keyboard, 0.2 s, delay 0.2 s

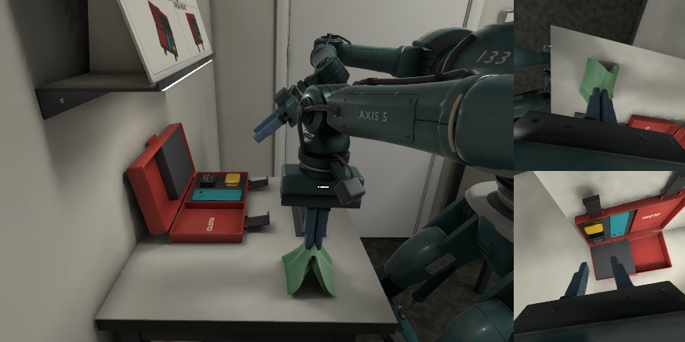R 4 232 723, -76 65 2, -2 1 -100, 40. L 86 306 406, -3 100 0, -100 -3 3, 2. Base. Camera 378, 0 42 91, 100 1 0

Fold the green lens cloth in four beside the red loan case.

L> a4 r13 w3 j4
